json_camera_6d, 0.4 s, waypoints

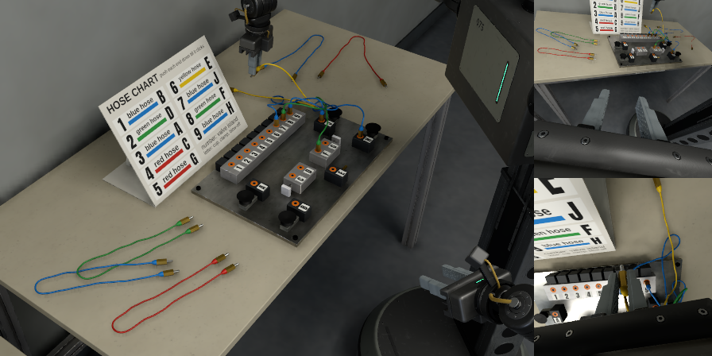R -36 -311 1893, -7 73 68, 47 -58 67, 13. L 298 173 1165, -44 -13 89, 86 -33 38, 40. Base. Camera 1232, 1 -74 -67
{"right": {"position": [-0.036, -0.311, 1.893], "rotation": [-0.881, -0.367, 0.299, 0.468, -0.579, 0.668], "gripper": 0.013}, "left": {"position": [0.298, 0.173, 1.165], "rotation": [-0.239, -0.936, -0.259, 0.864, -0.326, 0.384], "gripper": 0.040}, "base": [0.000, 0.000, 0.000]}

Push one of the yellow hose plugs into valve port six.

{"right": {"position": [-0.006, -0.265, 1.847], "rotation": [-0.669, -0.168, 0.724, 0.700, -0.470, 0.538], "gripper": 0.000}, "left": {"position": [0.297, 0.173, 1.165], "rotation": [-0.238, -0.936, -0.259, 0.864, -0.326, 0.383], "gripper": 0.040}, "base": [0.000, 0.000, 0.000]}
